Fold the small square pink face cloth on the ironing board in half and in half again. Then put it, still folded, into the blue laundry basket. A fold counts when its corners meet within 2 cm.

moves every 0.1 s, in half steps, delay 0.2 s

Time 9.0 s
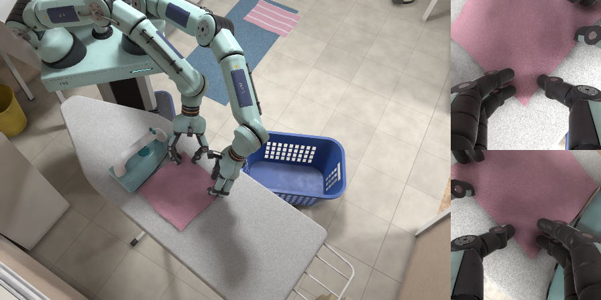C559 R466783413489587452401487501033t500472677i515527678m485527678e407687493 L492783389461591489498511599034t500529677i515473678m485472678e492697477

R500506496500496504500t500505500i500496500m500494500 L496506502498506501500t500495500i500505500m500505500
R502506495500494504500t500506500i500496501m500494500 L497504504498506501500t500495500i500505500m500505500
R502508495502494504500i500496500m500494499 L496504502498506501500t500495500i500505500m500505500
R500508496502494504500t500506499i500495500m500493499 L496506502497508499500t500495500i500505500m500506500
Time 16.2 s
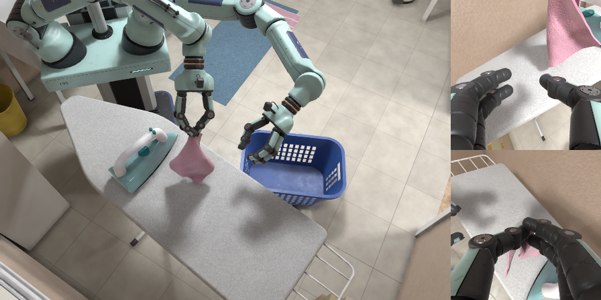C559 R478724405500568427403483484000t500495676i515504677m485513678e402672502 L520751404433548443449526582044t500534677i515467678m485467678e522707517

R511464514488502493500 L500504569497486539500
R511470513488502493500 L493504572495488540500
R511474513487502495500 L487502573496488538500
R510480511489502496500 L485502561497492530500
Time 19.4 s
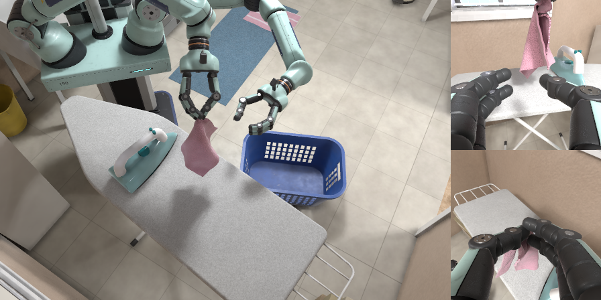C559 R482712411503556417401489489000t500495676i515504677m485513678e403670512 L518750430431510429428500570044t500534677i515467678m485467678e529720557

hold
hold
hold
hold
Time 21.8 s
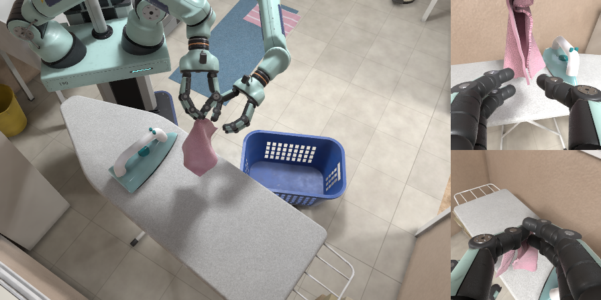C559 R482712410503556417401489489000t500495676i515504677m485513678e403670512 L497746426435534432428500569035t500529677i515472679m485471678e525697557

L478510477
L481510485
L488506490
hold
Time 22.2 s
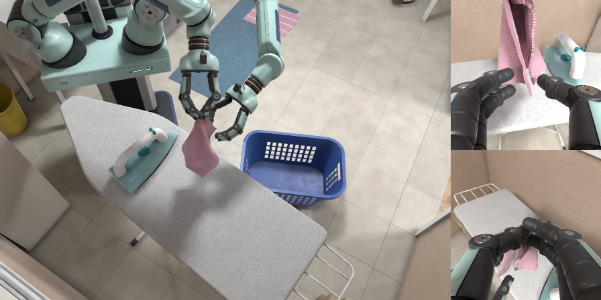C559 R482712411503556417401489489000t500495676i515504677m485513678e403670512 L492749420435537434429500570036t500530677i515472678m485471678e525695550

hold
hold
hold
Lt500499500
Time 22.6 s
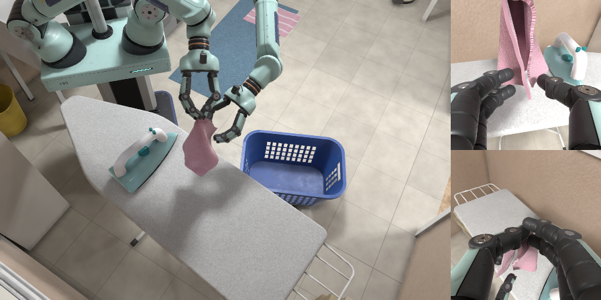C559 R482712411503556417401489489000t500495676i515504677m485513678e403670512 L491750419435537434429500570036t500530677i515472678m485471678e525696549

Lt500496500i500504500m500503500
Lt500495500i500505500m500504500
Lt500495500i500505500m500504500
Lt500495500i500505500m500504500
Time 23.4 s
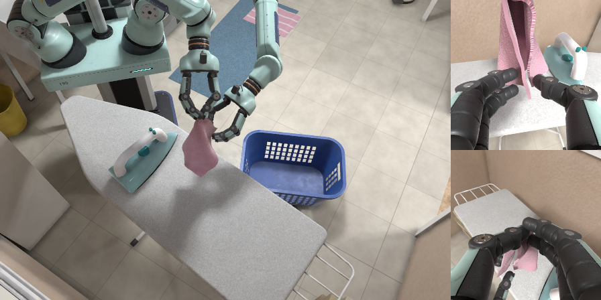C559 R482712411503556417401489489000t500495676i515504677m485513678e403670512 L491750419435537434429500570021t500521677i515479678m485477678e525696549

Lt500495500i500505500m500504500
Lt500495500i500505500m500504500
Lt500495500i500505500m500504500
Lt500495500i500505500m500504500
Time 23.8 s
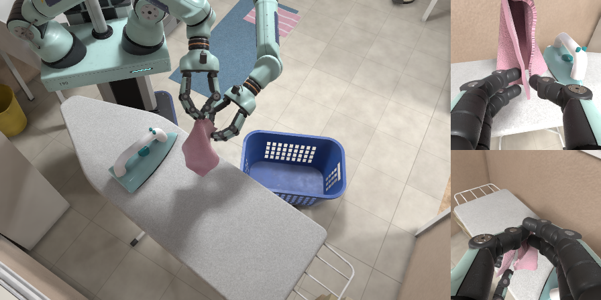C559 R482712411503556417401489489000t500495676i515504677m485513678e403670512 L491750419435537434429500570010t500516677i515485678m485482678e525696549

Lt500495500i500505500m500504500
Lt500495500i500505500m500504500
Lt500495500i500505500m500504500
Lt500494499i500506499m500504500
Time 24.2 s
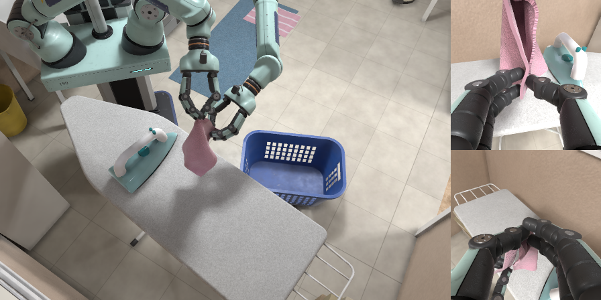C559 R482712411503556417401489489000t500495676i515504677m485513678e403670512 L491750419435537434429500570000t500510677i515490678m485486678e525696549

Lt500495499i500507499m500505500
Lt500498499i500503499m500505500
Lm500506500
Lm500507499
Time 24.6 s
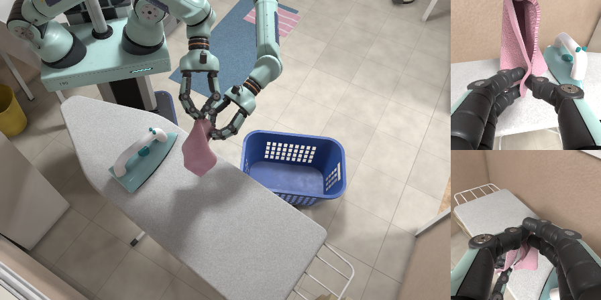C559 R482712411503556417401489489000t500495676i515504677m485513678e403670512 L491750419435537434429500570000t500509678i515491680m485489679e525696549

Lm500507499
Lt500489495i500510496m500507496
Lt500481491i500515493m500513493
Lt500476487i500519491m500517491
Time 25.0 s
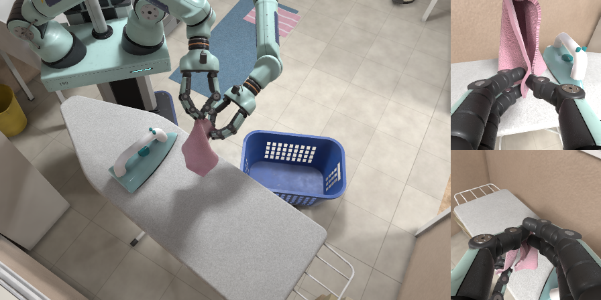C559 R482712411503556417401489489000t500495676i515504677m485513678e403670512 L491750419435537434429500570000t500510678i515491679m485492679e525696549

hold
Lt500477488
hold
hold
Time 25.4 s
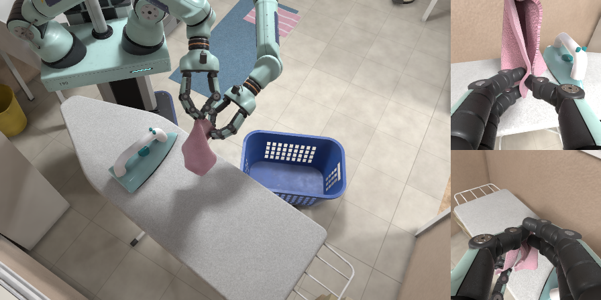C559 R482712411503556417401489489000t500495676i515504677m485513678e403670512 L491750419435537434429500570000t500509677i515492679m485492678e525696549

hold
R500500500503500501500 L509498491497504493500
R500500500505500502500 L518496482492512484500
R499502498508498503500 L530492470490520476500
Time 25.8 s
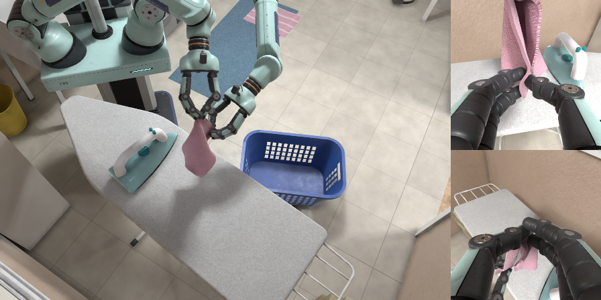C559 R482712411503556417401489489000t500495676i515504677m485513678e403670512 L491749419435538434429500570000t500509677i515492679m485492678e525696549

R500502500510496502500 L538490464488524470500
R501500502511496504500 L541486460486526467500
R502502504511496504500 L539482461486526467500
R504506503511496504500 L537480462486526467500
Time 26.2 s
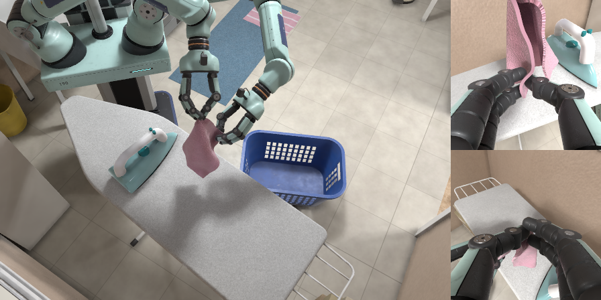C559 R483712411503561421402488486000t500495676i515504677m485513678e402670509 L498748413433545441442519579000t500508677i515492679m485492678e524696540

R504506505511496504500 L534478464484528468500
R503508505511498504500 L530474465483528466500
R503510505511498504500 L529474468485526465500
R505512506511496504500 L525470470486526467500
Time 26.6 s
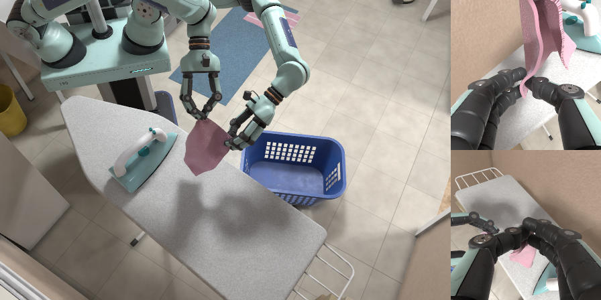C559 R483714412503567426403486483000t500495676i515504677m485513678e402671505 L506744406434555449467540586000t500508677i515492679m485493678e522696526

R506514508511496504500 L522470472486526467500
R507518510512498503500 L519474475486526467500
R508522512512498503500 L515474480483528466500
R507526510511496504500 L513474485483528466500
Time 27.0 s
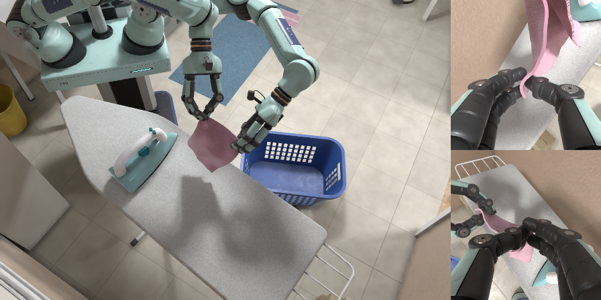C559 R485717414503573432403484479000t500495676i515504677m485513678e403674501 L512738400440566455496553584000t500508677i515492679m485493678e516694512

R506528513511496504500 L509474487486526467500
R507530514511496504500 L505476491486526467500
R509534514511496504500 L502478495486526467500
R508528512508498503500 L501482497489522472500
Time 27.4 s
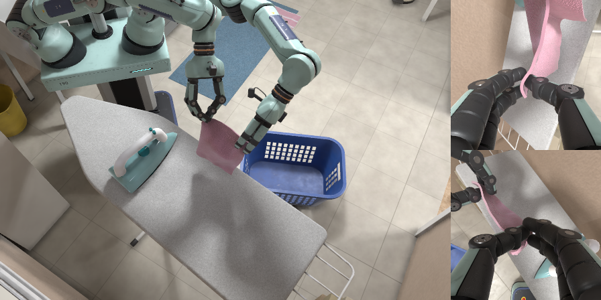C559 R486723416502578438404484475000t500495676i515504677m485513678e405678498 L515733396449575459527560576000t500508677i515492679m485493678e511690504

R505520511507498501500 L500488500491516482500
R504510505 L500494500496508491500
hold
hold
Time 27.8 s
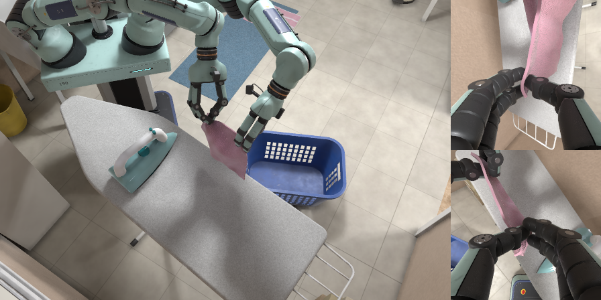C559 R488728419502582443405483473000t500495676i515504677m485513678e406682496 L516730396457581460548558566000t500508677i515492679m485493678e508685504

hold
R498498501 L500500500
hold
hold
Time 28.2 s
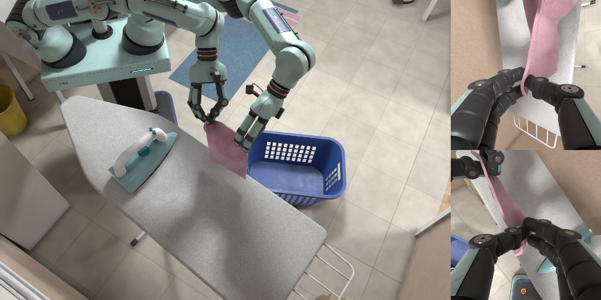C559 R488729419502582443405484473000t500495676i515504677m485513678e406683495 L516730396457581460548558566000t500508677i515492679m485493678e508685504

R496510495501502502500 L496512495
R491522491 L492526493
R489532486502502504500 L489538487e509522500
R486536485502502504500 L488542484
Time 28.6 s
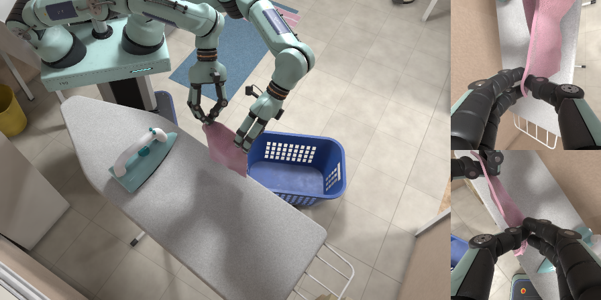C559 R487730418501582443405483473000t500495676i515504677m485513678e406683495 L515731395457581460548558566000t500508677i515492679m485493678e508686504

R481544478 L482546477
R475548472501502502500 L475550472497500499500
R472548469 L470552470
R471548467 L471550467
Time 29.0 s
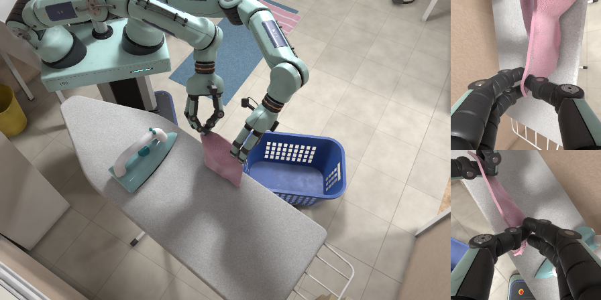C559 R484739414499583444405481474000t500495676i515504677m485513678e406683494 L512741391457581460548558565000t500508677i515492679m485493678e509690502

R469548468 L470548466
R467546465 L469544464
R466544463500500500500 L468542462
R466540463 L468542462
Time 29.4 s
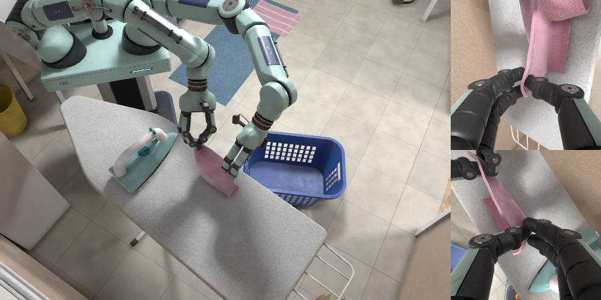C559 R478750407498583444405481475000t500495676i515504677m485513678e404681492 L506752384457581459548559565000t500508677i515492679m485493678e509696498

R471534467 L470538466
R476528474 L476528474
R487516486 L487514486
R496504495
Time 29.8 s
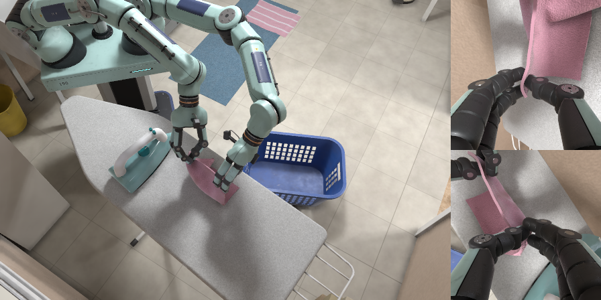C559 R471758399498583444405481475000t500495676i515504677m485513678e402680489 L499761376457580459548559565000t500508677i515492679m485493678e506702491

hold
hold
hold
hold
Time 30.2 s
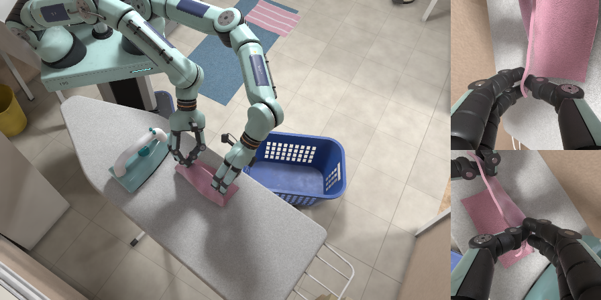C559 R470759398498583444405481475000t500495676i515504677m485513678e402680487 L498762375457580459548559565000t500508677i515492679m485493678e505703489

hold
hold
hold
hold
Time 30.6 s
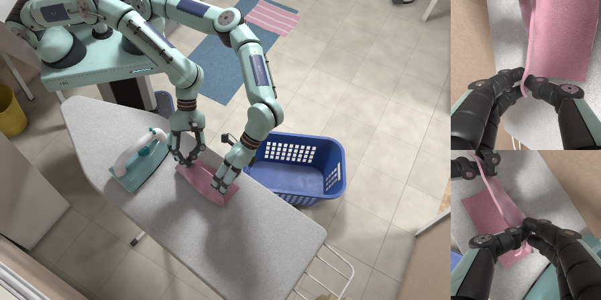C559 R470759398498583444405481475000t500495676i515504677m485513678e402680487 L498762375457580459548559565000t500508677i515492679m485493678e505703489

hold
hold
hold
hold
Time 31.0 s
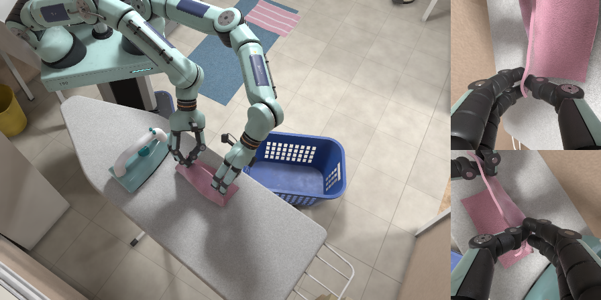C559 R470759398498583444405481475000t500495676i515504677m485513678e402680487 L498762375457580459548559565000t500508677i515492679m485493678e505703489

hold
hold
hold
hold
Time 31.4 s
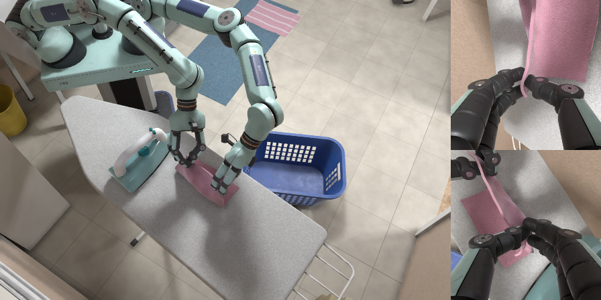C559 R470759398498583444405481475000t500495676i515504677m485513678e402680487 L498762375457580459548559565000t500508677i515492679m485493678e505703489

R502516513501496502500 L503516512500498500500
R504534522501494502500 L508532525503494501500
R510548531501494502500 L514542533500492500500e536512542
R511554532504494503500 L515546535500494500500
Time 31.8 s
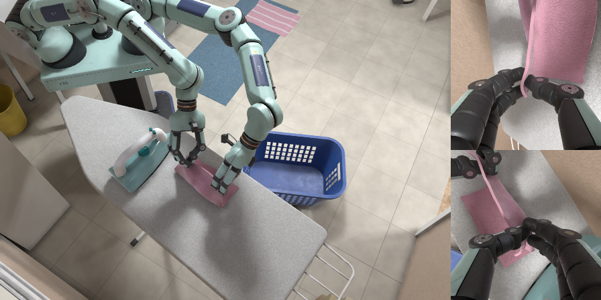C559 R470762399498583444406480473000t500495676i515504677m485513678e402680488 L499764377458581459547558566000t500508677i515492679m485493678e506703490

R513554531504496505500 L515550535499496498500
R515550526504498505500 L514544529
R515542517505498506500 L512534521496500497500
R512532507505500506500 L512526510
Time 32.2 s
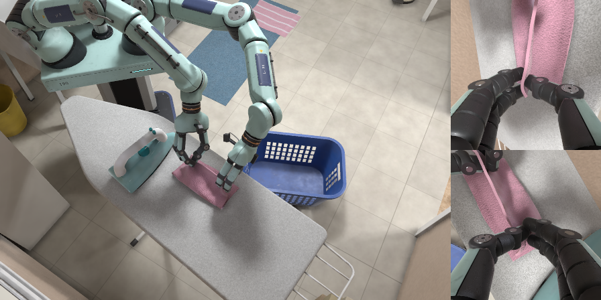C559 R473773406498584446407478469000t500495676i515504677m485513678e405683491 L502774384460581457545558568000t500508677i515492679m485493678e513705499

R511522499504500505500 L510520502499500498500
R509516496504500505500 L509512496
L505506496
R502502499
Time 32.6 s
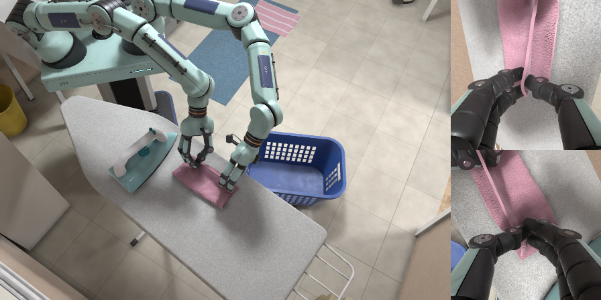C559 R476779408495586449408475468000t500495676i515504677m485513678e408692489 L504780386461581456546559567000t500508677i515492679m485493678e515707503

hold
hold
hold
R500502500t500514492i500489494m500487495 Lt500482490i500515493m500512494
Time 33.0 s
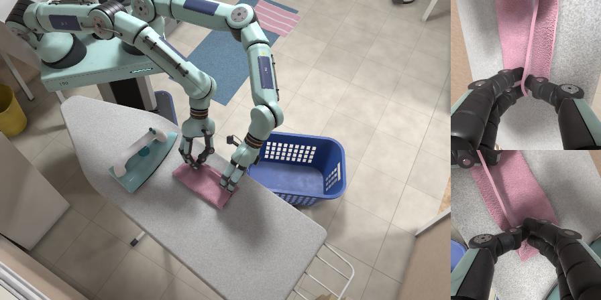C559 R476780407494586450409475468000t500495676i515504677m485513678e408695488 L505780385461581456546559567000t500508677i515492679m485493678e515708502

Rt500499497i500503498m500498498 L499498498t500497495i500502496m500500497
R497504499498506496500t500488500i500515500m500509500 L498496496t500513499i500487499m500486500
R496504500498512492500t500481501i500521501m500514501 L496496497t500519500i500482500m500481501
R494502501499518489500t500480502m500515501 L496494497t500521501i500480501m500480501
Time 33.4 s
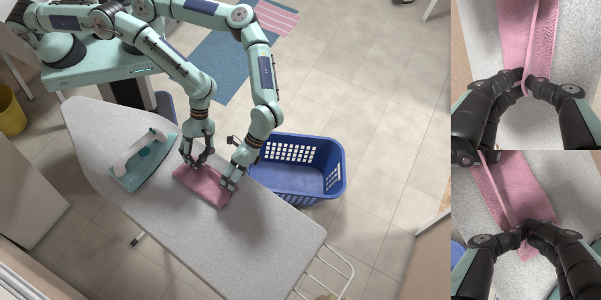C559 R476780407494586450408475469000t500494675i515505676m485513677e408695488 L505780385461581456546559567000t500509676i515492678m485492677e515708502

R491500500498520487500t500485501i500512501m500509501 L499492498t500511501i500489501m500490501
R491500500497518490500t500493500m500503500 L502488499t500503500i500496500m500497500
R492498502498516492500t500497500 L504484503
R494498501498512492500 L506480508i500501500
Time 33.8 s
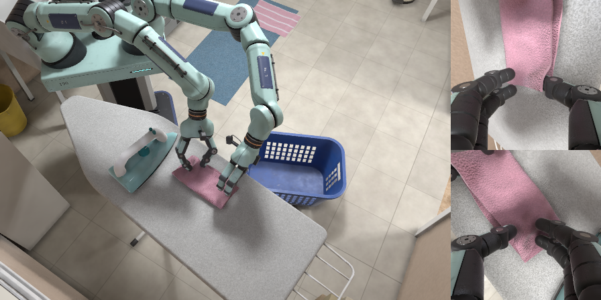C559 R474781407494586449403483481030t500473676i515525678m485527678e408693489 L504779384461581456546559567033t500529676i515473678m485473678e514708501

R494496501499510494500 L508478512
R494488501 L510478511
R498476501 L510478511
R499464503 L507480510501498502500
